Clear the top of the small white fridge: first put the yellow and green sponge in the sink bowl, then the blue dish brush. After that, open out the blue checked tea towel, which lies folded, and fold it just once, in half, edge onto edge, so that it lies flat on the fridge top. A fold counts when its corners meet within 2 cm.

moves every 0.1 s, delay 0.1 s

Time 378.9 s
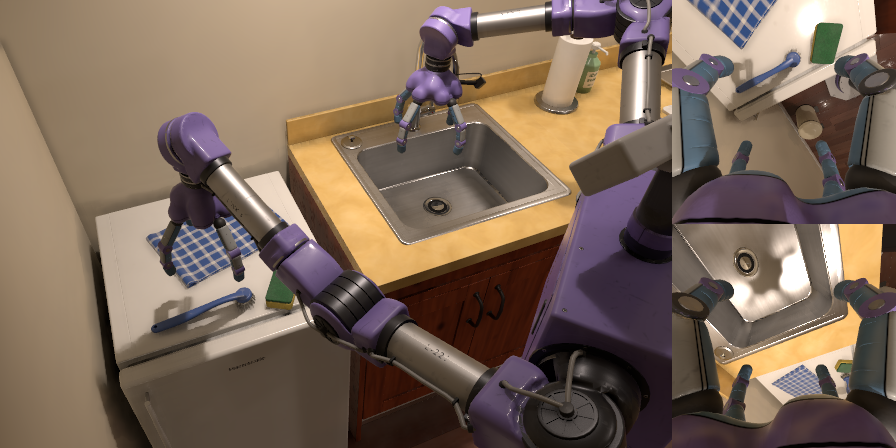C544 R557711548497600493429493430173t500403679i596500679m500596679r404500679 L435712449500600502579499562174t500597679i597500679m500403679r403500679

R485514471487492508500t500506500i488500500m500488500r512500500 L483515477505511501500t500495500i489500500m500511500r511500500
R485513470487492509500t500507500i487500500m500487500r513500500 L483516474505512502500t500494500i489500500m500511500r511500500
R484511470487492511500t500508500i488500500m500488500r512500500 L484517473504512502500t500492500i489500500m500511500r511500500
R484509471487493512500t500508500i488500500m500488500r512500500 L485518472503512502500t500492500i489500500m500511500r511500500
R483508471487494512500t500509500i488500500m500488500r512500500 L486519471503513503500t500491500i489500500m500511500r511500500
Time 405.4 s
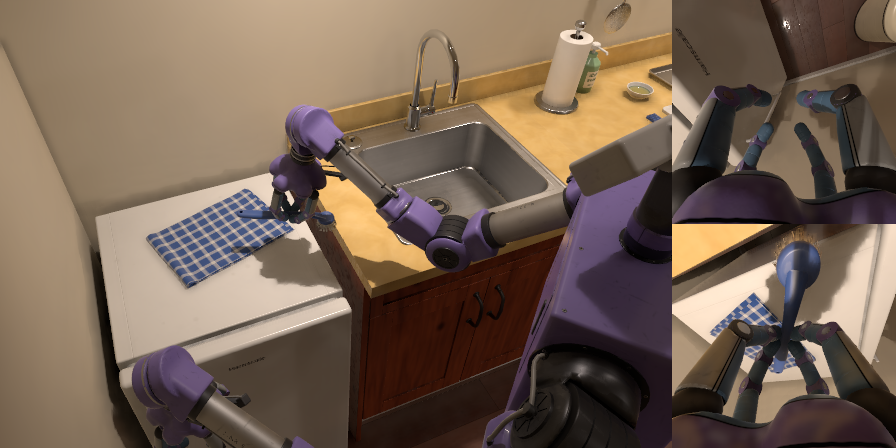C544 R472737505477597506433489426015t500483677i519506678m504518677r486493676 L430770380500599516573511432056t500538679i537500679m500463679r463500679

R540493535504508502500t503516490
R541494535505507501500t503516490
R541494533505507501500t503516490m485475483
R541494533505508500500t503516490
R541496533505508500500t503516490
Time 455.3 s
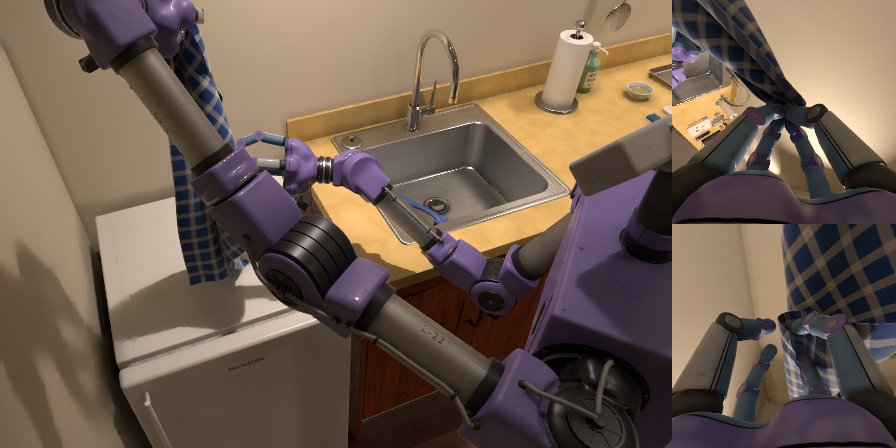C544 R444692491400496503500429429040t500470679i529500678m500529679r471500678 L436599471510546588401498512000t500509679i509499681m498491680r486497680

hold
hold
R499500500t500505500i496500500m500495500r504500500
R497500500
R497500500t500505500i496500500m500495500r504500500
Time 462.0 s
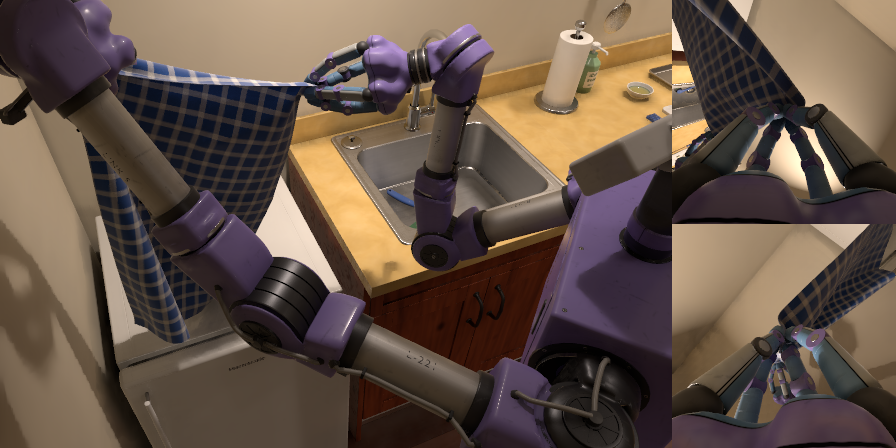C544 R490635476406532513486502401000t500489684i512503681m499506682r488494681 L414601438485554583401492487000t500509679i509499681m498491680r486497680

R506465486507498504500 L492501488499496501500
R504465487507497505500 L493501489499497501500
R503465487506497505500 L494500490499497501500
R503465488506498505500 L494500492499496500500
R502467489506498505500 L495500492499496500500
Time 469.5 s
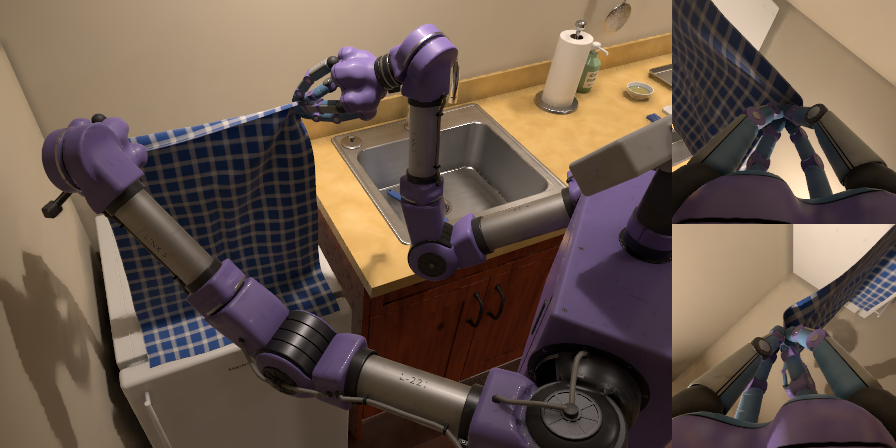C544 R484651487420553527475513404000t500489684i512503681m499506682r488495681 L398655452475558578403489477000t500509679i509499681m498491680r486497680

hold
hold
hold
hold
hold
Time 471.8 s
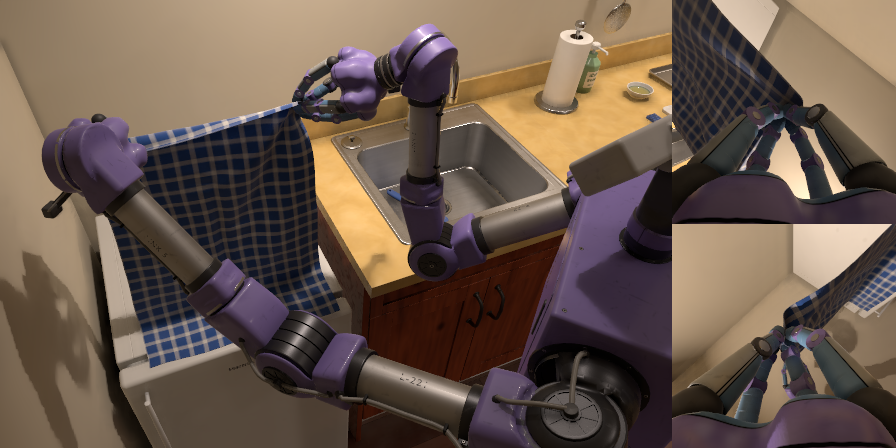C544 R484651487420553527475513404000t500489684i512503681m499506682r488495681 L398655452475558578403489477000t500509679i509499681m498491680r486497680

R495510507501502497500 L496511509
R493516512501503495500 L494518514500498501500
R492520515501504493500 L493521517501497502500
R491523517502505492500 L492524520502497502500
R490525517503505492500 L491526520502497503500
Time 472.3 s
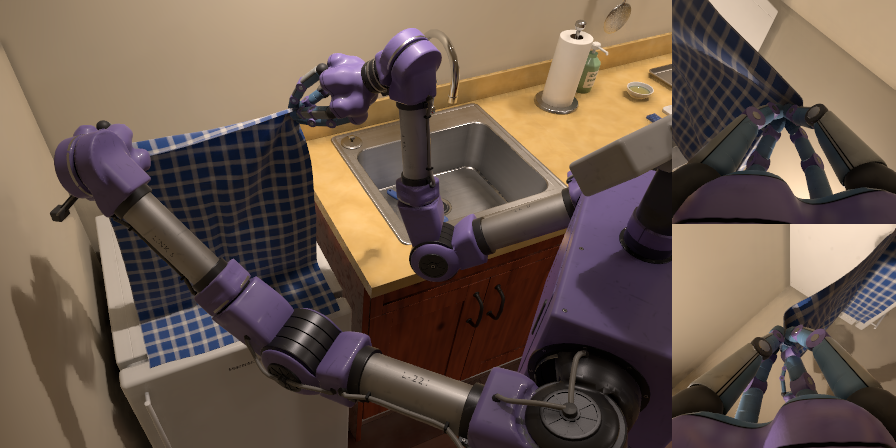C544 R481658493426559532472516405000t500489684i512503681m499506682r488495681 L396663458471557577404488474000t500509679i509499681m498491680r486497680

R490525517503505493500 L491527520502496503500
R491525518503505493500 L492527522502496503500
R491526518503505493500 L491527522502496503500
R490526517503505493500 L491528520501496503500
R490526516503505493500 L492528520502496503500
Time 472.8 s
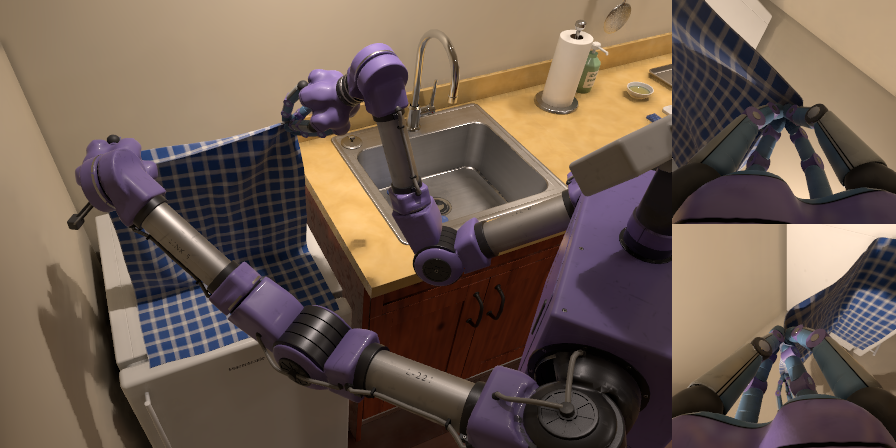C544 R475674504440568542466526410000t500489684i512503681m499506682r488495681 L390679471464553577407484467000t500509679i509499681m498491680r486497680

R491526516504505494500 L492527520502496503500
R491526516504504494500 L492528520502496503500
R491526516504504495500 L492526520502495504500
R492526516504504495500 L492527519503495504500
R492526516505503495500 L493526519503495504500
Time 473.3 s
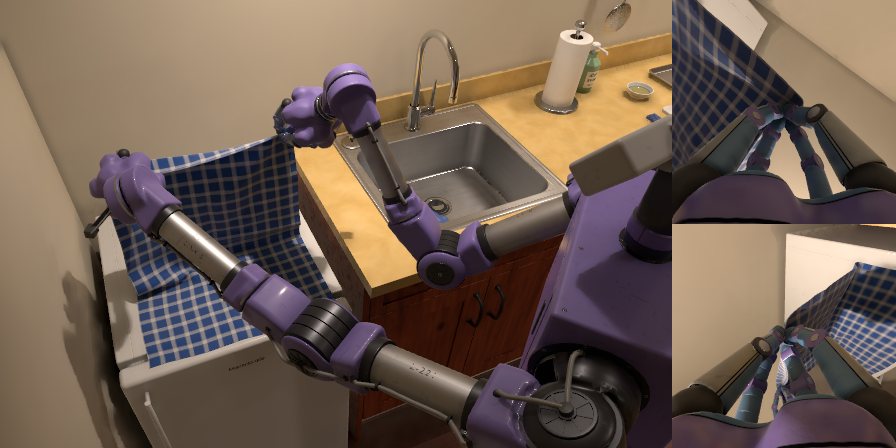C544 R471687512450571550463535414000t500489684i512503681m499506682r488495681 L386692480456549576410481461000t500509679i509499681m498491680r486497680

R493525516505502496500 L494525517502495504500
R493524515505502497500 L495523516502495504500
R494521513504502497500 L496522514502495504500
R494521511504502497500 L497521512502495504500
R496520510503501498500 L498519509502496503500
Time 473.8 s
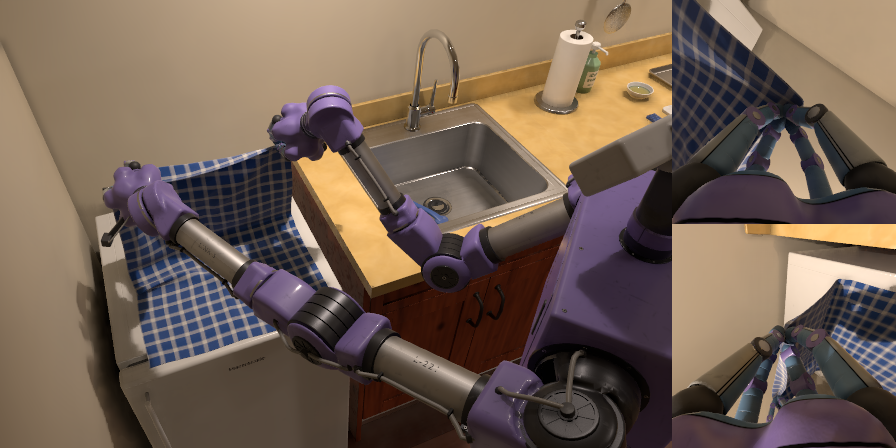C544 R467699520458570557463544418000t500489684i512503681m499506682r488495681 L383705489447543574415476453000t500509679i509499681m498491680r486497680

R497518507502500499500 L499518507502496503500
R498516504501500499500 L500516505501497503500
R499515501500499499500 L501516502
R502513496499498499500 L500513496
R504512492497497500500 L501513491498500499500
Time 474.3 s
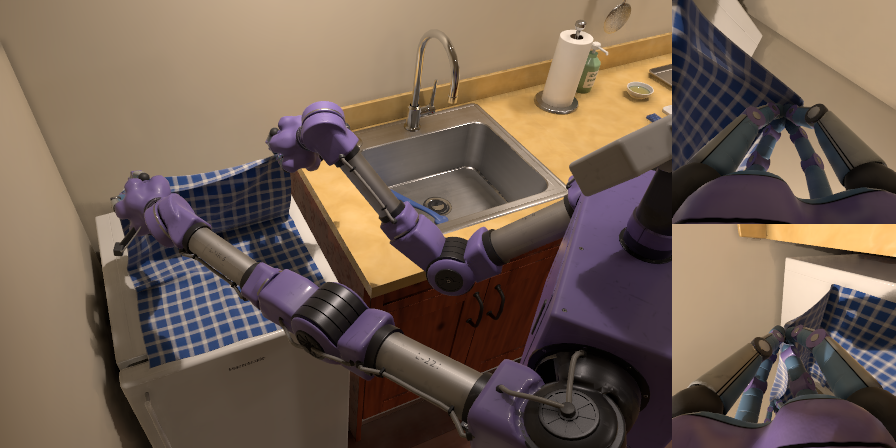C544 R466709522460570559464547419000t500489684i512503681m499506682r488495681 L382714491442539572418474449000t500509679i509499681m498491680r486497680

R506512488495497501500 L503514488497501498500
R507514487494497501500 L504514487497502498500
R507515486493497500500r536505475 L505515485496503497500
R507516485493497500500 L506515484496503497500
R508516484492497501500 L506517483496502497500
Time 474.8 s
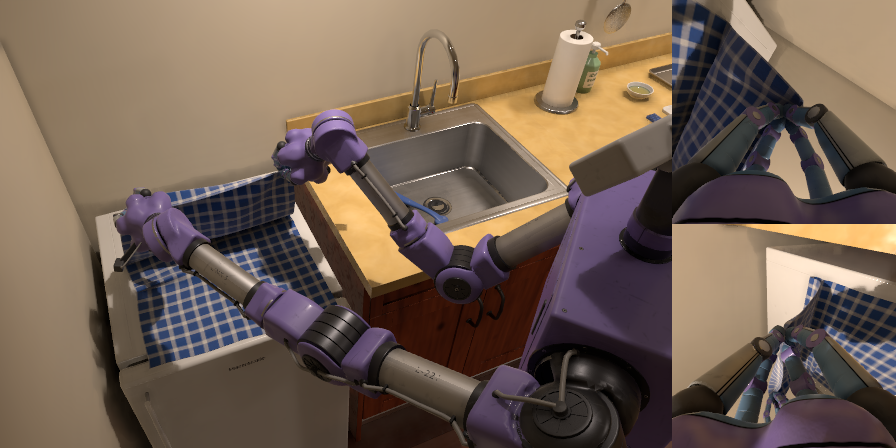C544 R469716515456575549468538413000t500489684i512503681m499506682r488495681 L384721484446545571416474453000t500509679i509499681m498491680r486497680

R508518483492496501500 L507518482496502497500
R508518484492496500500 L507517482497502497500
R507518484492497500500 L506517482497502497500
R506515487493497500500 L505515485497502498500
R505512490495498500500 L504511489498502498500
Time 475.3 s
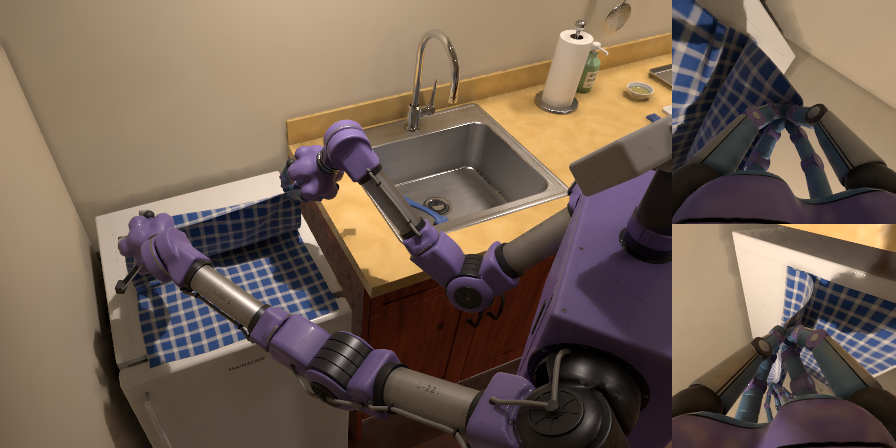C544 R473726506452580536473526407000t500489684i512503681m499506682r488495681 L388731475451552570413476457000t500509679i509499681m498491680r486497680

R503506494497499500500 L503507494499501499500
hold
L500500500499500500500
hold
hold
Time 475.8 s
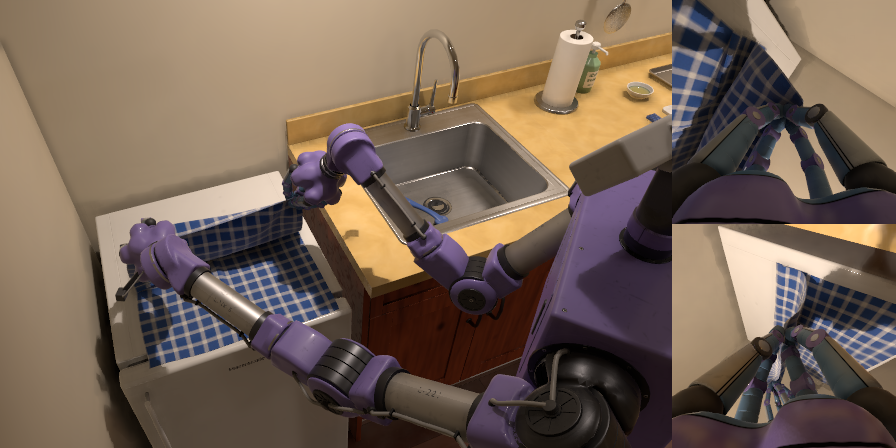C544 R474728504451581532475522406000t500489684i512503681m499506682r488495682 L389733472453554569412476459000t500509679i509499681m498491680r486497680

hold
hold
hold
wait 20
R502498497499499500500 L501499497499501499500
R503496493498498501500 L503498493498503497500
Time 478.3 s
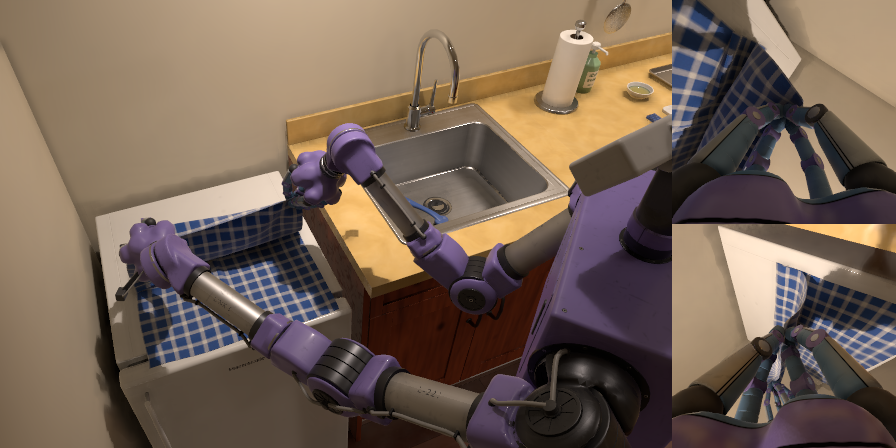C544 R474728504451581532475522406000t500489684i512503681m499506682r488495682 L389733472453555569412476459000t500509679i509499681m498491680r486497680

R504494490497497501500 L503497491497504496500
R505495489496496501500 L503498490496504496500
R505496489496496501500 L503499490496504496500
R505497488496496501500 L504500490496503496500
R505499487496496501500 L503500490496503496500
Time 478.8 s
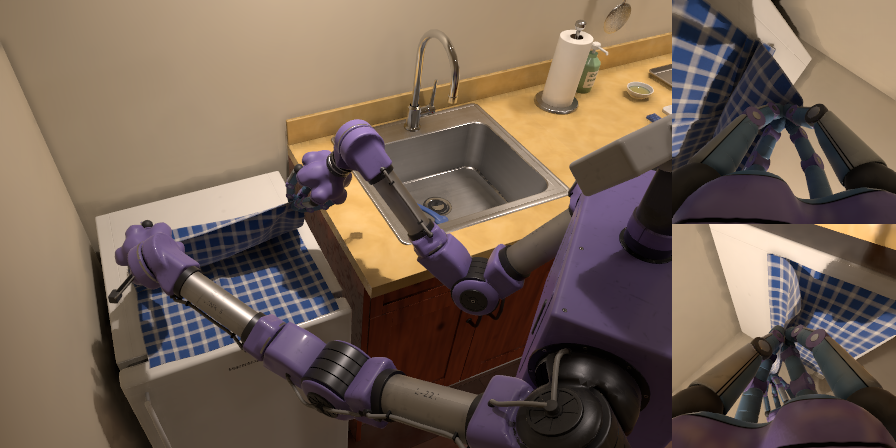C544 R477725498448582524480516403000t500489684i512503681m499506682r488495682 L391732467461562569408480466000t500509679i509499681m498491680r486497680

R506501488496496501500 L503501490496504496500
R506502488496496501500 L503502490496504495500
R505502488496496501500 L503503490496503495500
R505503490496497500500 L502502491497503496500
R504503492497497500500 L502503493497502497500
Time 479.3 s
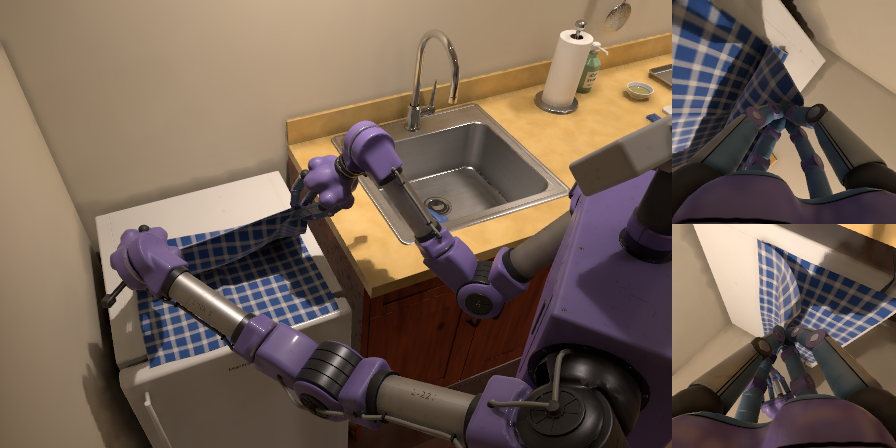C544 R480726491445582515487510401000t500489684i512503681m499506682r488495682 L393734462470569566405485473000t500509679i509499681m498491680r486497680

R502502495 L501502496
L501500499
L500500500500501500500
hold
hold
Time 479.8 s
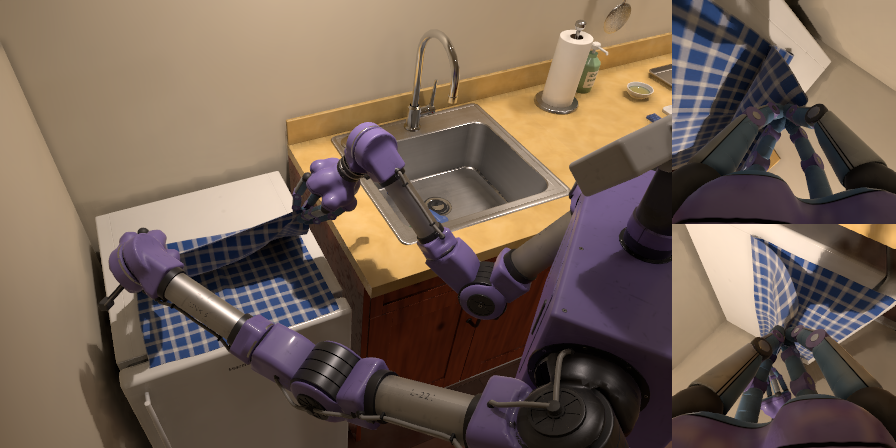C544 R480727489445582513489508401000t500489684i512503681m499506682r488495682 L394734460473571565404486475000t500509679i509499681m498491680r486497680

hold
hold
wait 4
R502500493496500500500 L501501498499500499500
R504502487493500499500 L502504495498500497500
R505505483491500498500 L502507492497501496500
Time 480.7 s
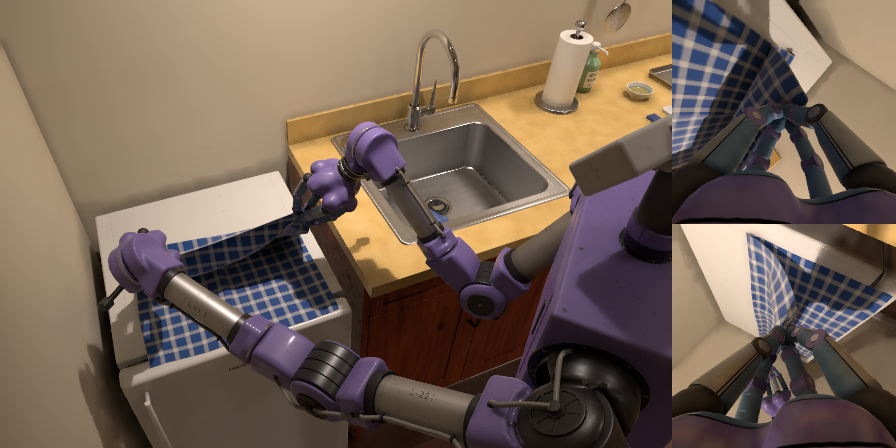C544 R481727488445583510488504401000t500489684i512503681m499506682r488495682 L394735460474572565404487475000t500509679i509499681m498491680r486497680

R505509482490500498500 L502510491497501496500
R505513483490500497500 L503512490497500496500
R505516486491500496500 L504514489497500496500
R504518488491501495500 L503515489496500497500
R504518490492501495500 L504515489496500497500
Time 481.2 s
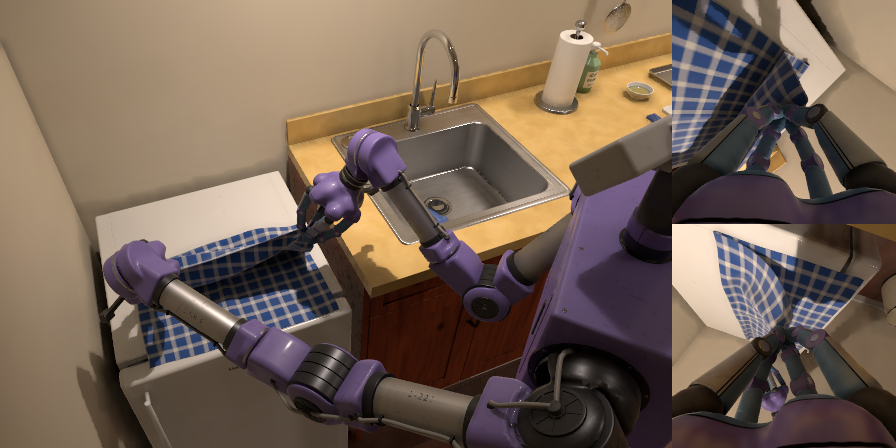C544 R484733478449586496487488401000t500489684i512503681m499506682r488495682 L396741454479577561403493476000t500509679i509499681m498491680r486497680

R504517492494501495500 L504513490497500497500
R503514493495501496500 L503511491498500498500
R501508496 L502507495
R500503499
hold
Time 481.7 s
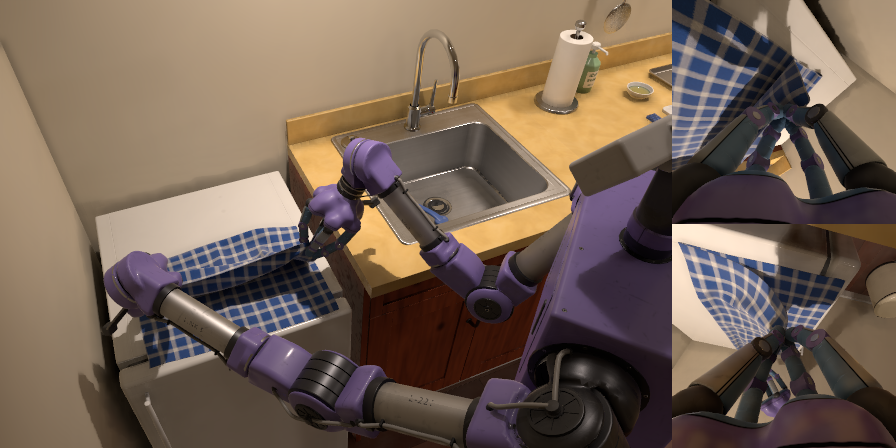C544 R485740475455589490485481403000t500489684i512503681m499506682r488495682 L398747450482580558403495476000t500509679i509499681m498491680r486497680

hold
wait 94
R502507497498500498500 L502505495499499499500
R503514494496501496500 L504511490498499498500
R504520493494501495500 L505516486497499497500
R504521492494501495500 L505516485497499497500
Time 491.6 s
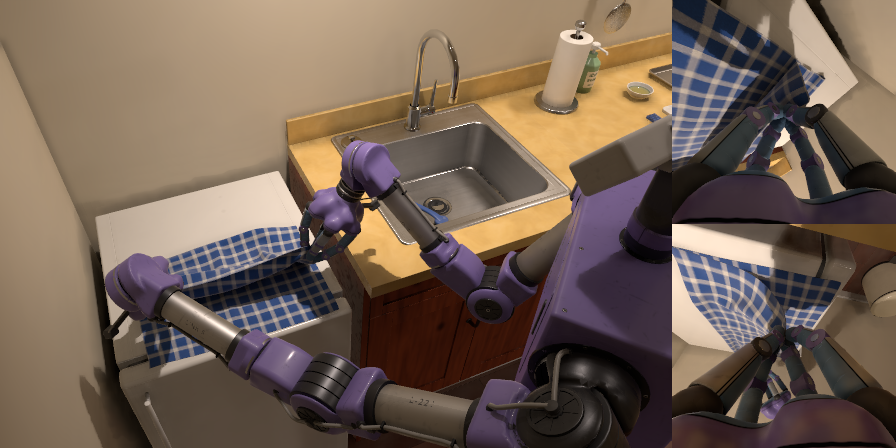C544 R486743474457589487484478404000t500489684i512503681m499506682r488494682 L398749448482581556403496476000t500509679i509499681m498491680r486497680

R504522492494501495500 L506517484497499497500
R504522491494501494500 L506517483497499498500
R504523492494501494500 L506517484497499498500
R504522492495501494500 L506515485497499497500
R503520493495501494500 L505513487497499497500
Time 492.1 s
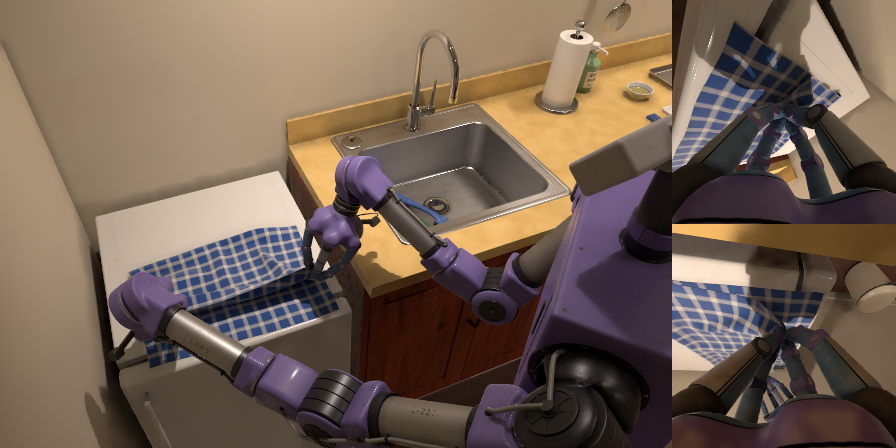C544 R488755469466591478479470407000t500489684i512503681m499506682r488494682 L402758440485584552403499474000t500509679i509499681m498491680r486497680

R502516494496501495500 L504511490497499498500
R501509497498501497500 L502507494
L500502498499500499500
hold
hold
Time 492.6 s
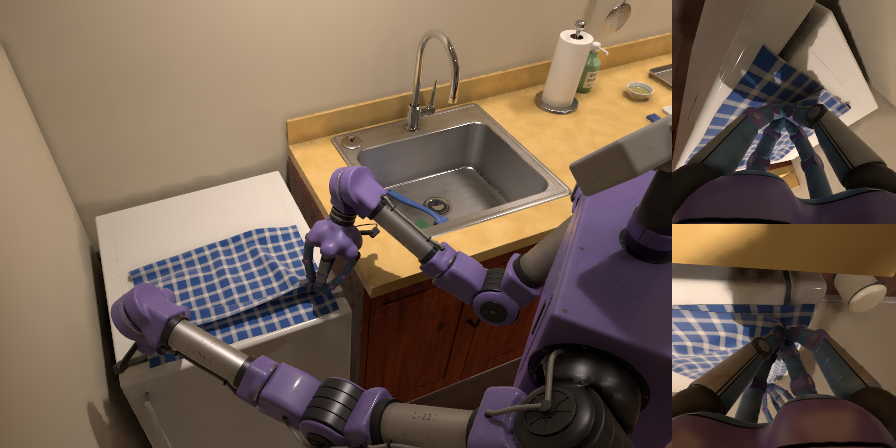C544 R490762466472592473475466409000t500489684i512503681m499506682r488494682 L403762435487587548404501473000t500509679i509499681m498491680r486497680

hold
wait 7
L501502498r531503479
L502504497t500486490i476501482m502523483r523503484
L502505496t500507499i499501493m502501494r504503494
L501504497t500517500i522501500m502477501r486503498
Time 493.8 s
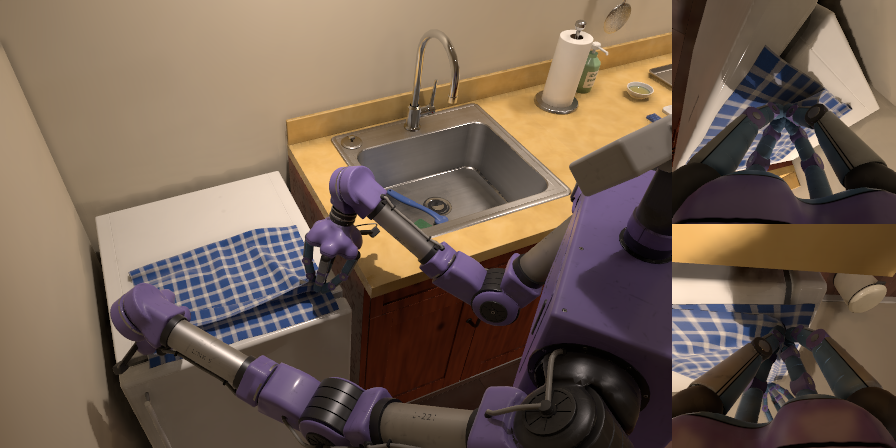C544 R490761466472592473475466409000t500489684i512503681m499506682r488494682 L404763434488587548404501473000t500509679i509499681m498491680r486497679

L500502498t500521500i522501499m502476500r482503500
Lt500519500m501480501r482501502
R502502500500500498500 Lt500509500m500492500r491500502
R503503500500499496500
R504504500 Lt500499500
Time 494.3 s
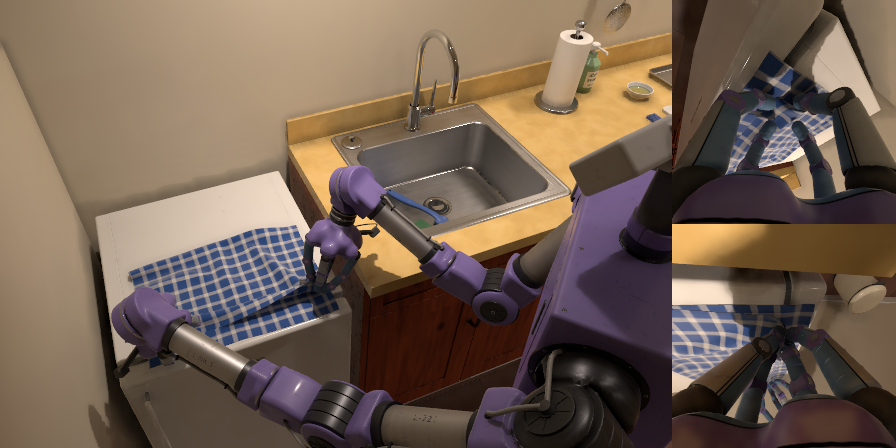C544 R490762466473593473475467409000t500489684i512503681m499506682r488494682 L404764434487587548404501473044t500533678i530500678m500469678r468500678

R504505500500500497500 Lt500499500
R505505500
R504504500500500498500
R505504501500499498500
R505504501
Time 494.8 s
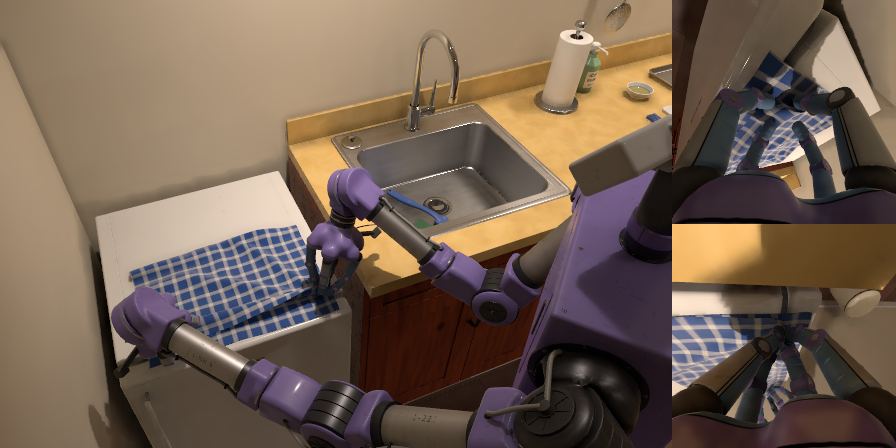C544 R493764466478594473474468409000t500489684i512503681m499506682r488494682 L404764434488587548404501473044t500532679i532500679m500468679r468500679

R505504501500500498500
R505503500
hold
hold
hold
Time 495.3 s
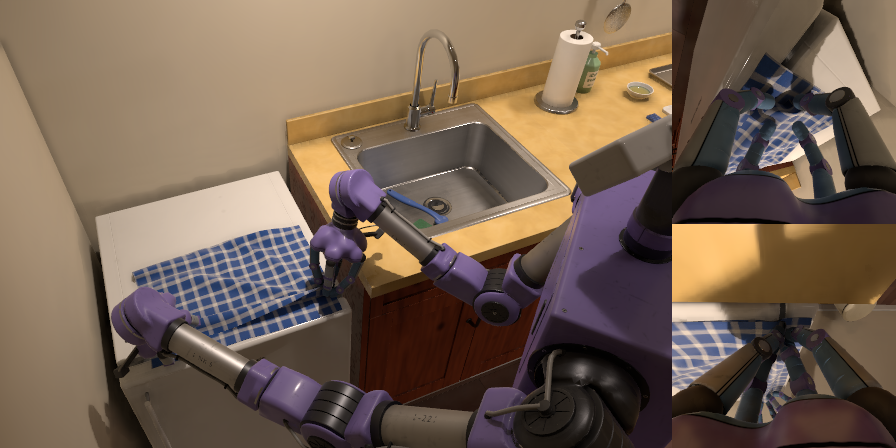C544 R495766466480594473474469409000t500489684i512503681m499506682r488494682 L404764434488587548404501473044t500532679i532500679m500468679r468500679

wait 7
L500499500
L500492499
L501483498
L501477498
L501476498
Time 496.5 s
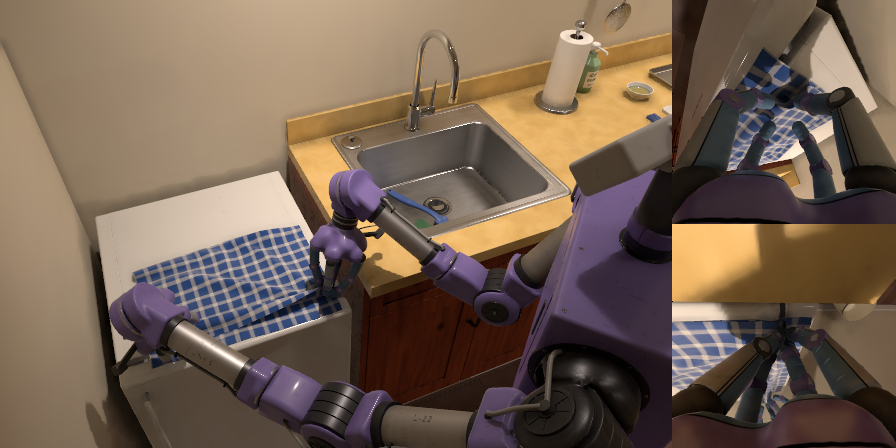C544 R495766466480594473474469409000t500489684i512503681m499506682r488494682 L404759433487587548404501473044t500532679i532500679m500468679r468500679

L500478498
L501482498
L500490499
L500497500
hold
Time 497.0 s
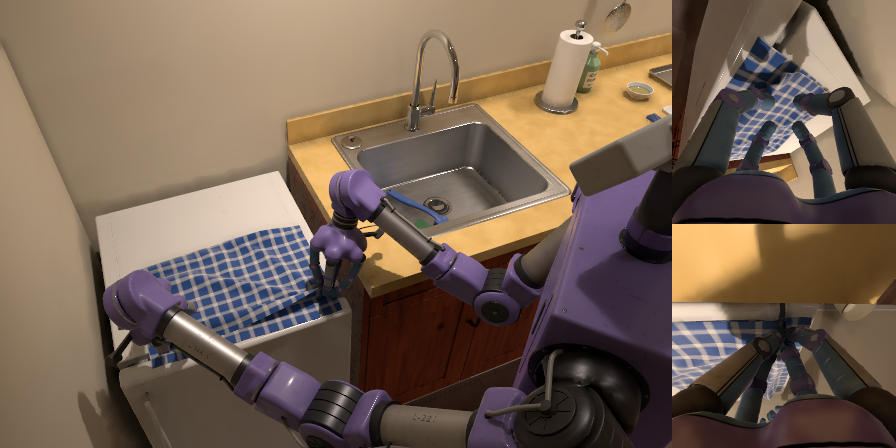C544 R495766466480594473474469409000t500489684i512503681m499506682r488494682 L404751432487587548404501473044t500532679i532500679m500468679r468500679

hold
Lt500499500
Lt500490500i500499503m500500502r501500502
Lt500472498i502498506m500502504r502499506
Lt500450486i500496509m499501509r501498508
Lt500453482i499496507r494497509
Lt500469485i496497503m499501505r500498505
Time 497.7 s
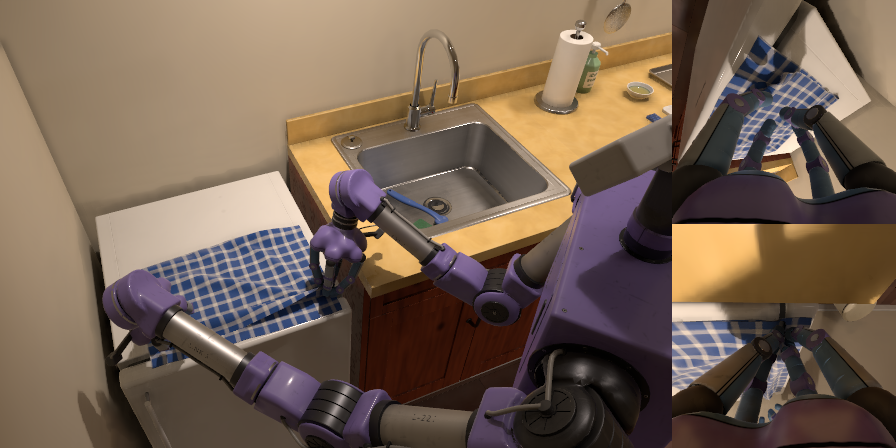C544 R495766466480594473474469409000t500489684i512503681m499506682r488494682 L404751432487587548404501473000t500486669i535497688m499467688r466498688

Lt500487492i494498500r500499502
Lt500494495i498499500m500504500r507499499
Lt500501500i498500497m500507495r508500495
Lt500508506i496503484m501509481r509502481
Lt500512509i497504461m501503459r501503459
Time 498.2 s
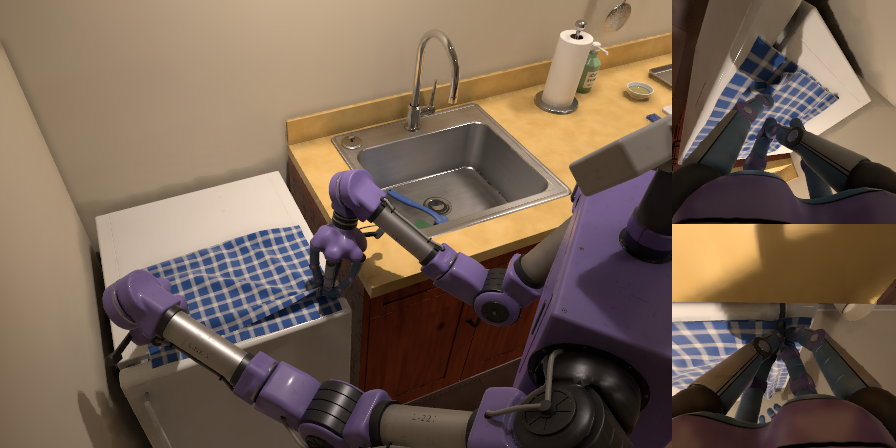C544 R495766466480594473474469409000t500489684i512503681m499506682r488494682 L404751432488587548404501473000t500476663i528495687m499471687r472497687

Lt500518512i507504451m501498450r495503451
Li512503462m501499457r488501466
Lt500518511m500503474r489501483
Lt500511506m500495492
Lt500507504i502500498m500497496r497500496
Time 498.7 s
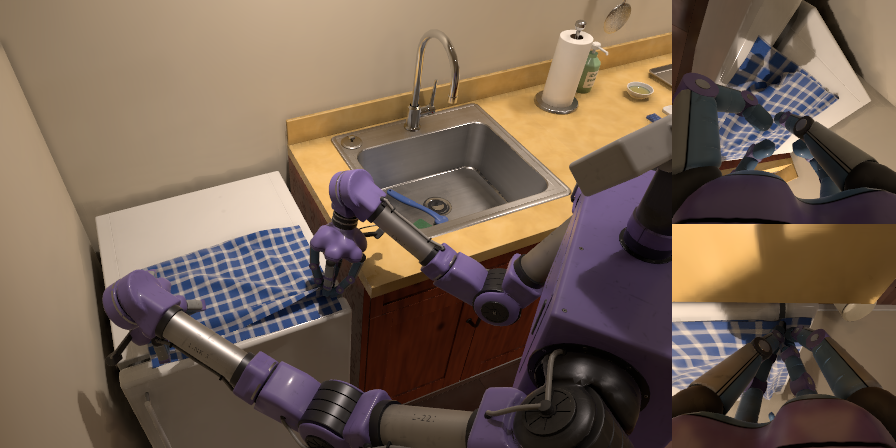C544 R495766466480594473474469409000t500489684i512503681m499506682r488494682 L404751432488587548404501473007t500494675i533500633m500467636r468500635

hold
hold
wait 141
L501500500500499500500
L504500500501496498500
L509501499501492495500
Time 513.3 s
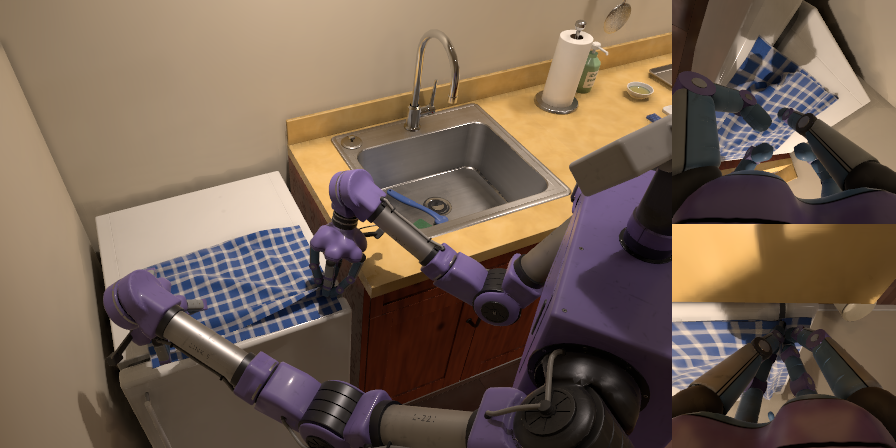C544 R495766466480594473474469409000t500489684i512504681m498506682r488494682 L405751432487587548405502470015t500500679i534500632m500465632r466500632

L513503499501489491500
L517504499502486489500
L517503499502485489500
R500499500 L518503499502485489500
R499496501501501500500 L518503499502485488500
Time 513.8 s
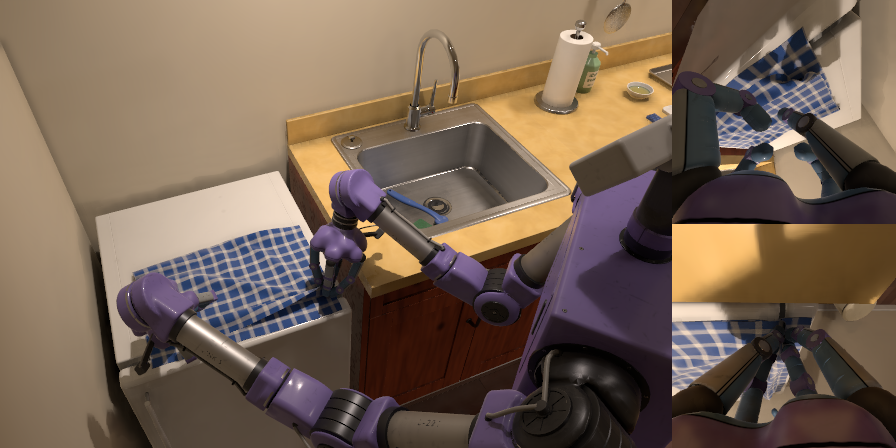C544 R495766466480594473474468409000t500489684i512504681m498506682r488494682 L413752432490587548415518450015t500500679i534500632m500465632r466500632

R499492501501501501500 L518504499501485488500
R498490501501501502500 L518504500501485489500
R498489502501501502500 L519505500502485489500
R498489502501501502500 L519506500502485488500
R498489502501501502500 L519507501502485488500
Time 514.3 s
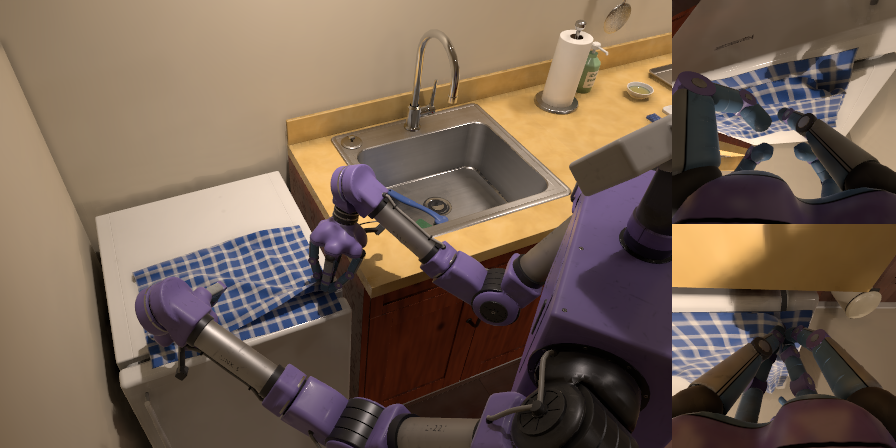C544 R494761467477594475473469409000t500489684i512504681m498506682r488494682 L423754431494587549439535429015t500500679i534500632m500465632r466500632

R498490503500502502500 L519509503502485488500
R498489503500502502500 L519510503502485489500
R498490503501501502500 L521511504502485489500
R498492502501501502500 L522512506502485488500
R499495501 L521513506502485488500
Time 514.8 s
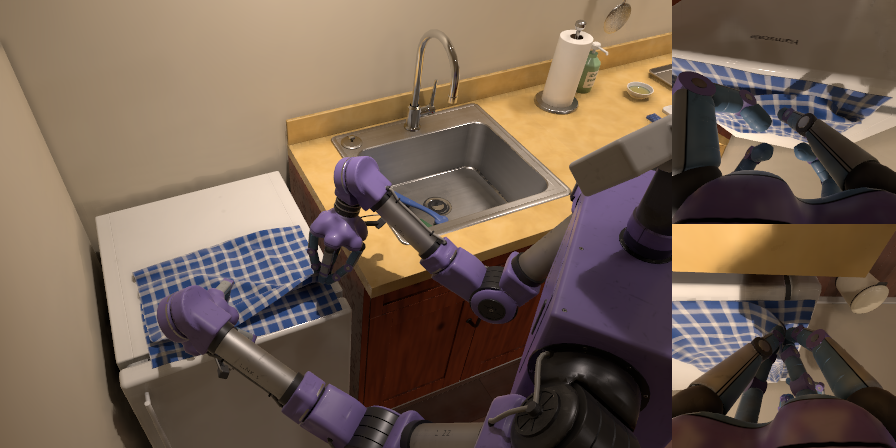C544 R492756469473593477471469409000t500489684i512504681m498506682r488494682 L434759433498586551470548418015t500500679i534500632m500465632r466500632

R499498500 L520514506501485489500
L518512505501488491500
L514509504501491493500
L508505502501495495500
L503502501501498498500
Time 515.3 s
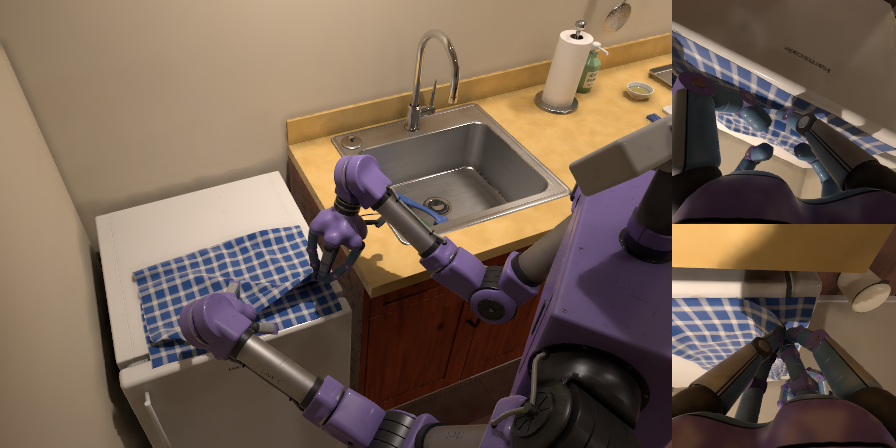C544 R492755469472593477471469409000t500489684i512504681m498506682r488494682 L443765436500585553498553415015t500500679i534500632m500465632r466500632

L500501500
hold
hold
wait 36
L506502503500503500500
L513504506501506500500
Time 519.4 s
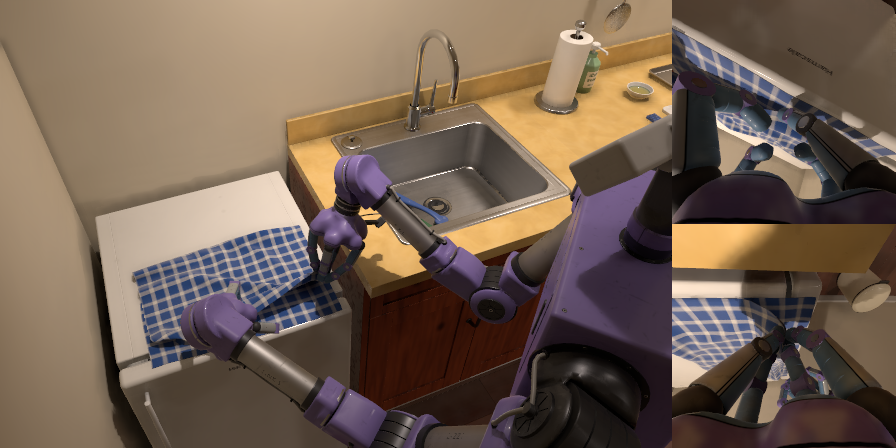C544 R492755469472593477471469409000t500489684i511504681m498507682r488494682 L443765436501585553499553415015t500500679i534500632m500465632r466500632

L517505507502508500500
L517505507502508500500
L514504510502508500500
L511504514501508499500
L506503516501506499500
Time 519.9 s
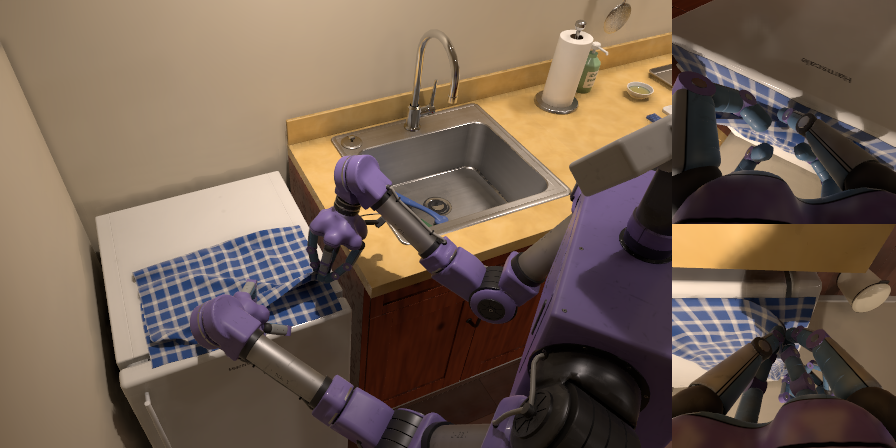C544 R492755469472593477471469409000t500489684i511504681m498507682r488494682 L452768441509583555486556418015t500500679i534500632m500465632r466500632

L502501516501505500500
L500501515501504500500
L499501516500503500500
L495500514500502500500
L491500511
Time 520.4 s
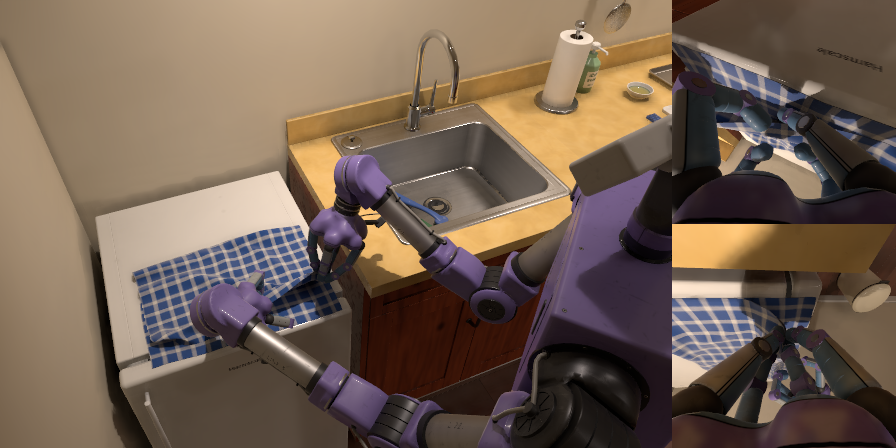C544 R492755469472593477471469409000t500489684i511504681m498507682r488494682 L453769448514582555480557420015t500500679i534500632m500465632r466500632

L486500503500497500500
L483500496499494500500
L482500493499493501500
L482500493499493501500
L483500493499493501500
